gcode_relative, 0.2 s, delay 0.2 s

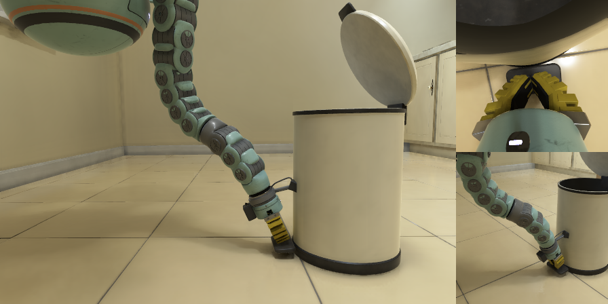R 497 -48 41, 42 0 -91, 0 -100 0, 0. Camera 391 -789 322, -3 99 -10, 100 3 -2

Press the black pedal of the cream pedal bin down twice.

G91 G1 X-0.5 Y-0.5 Z6.3 A0.0 B0.0 C0.0 S0.3
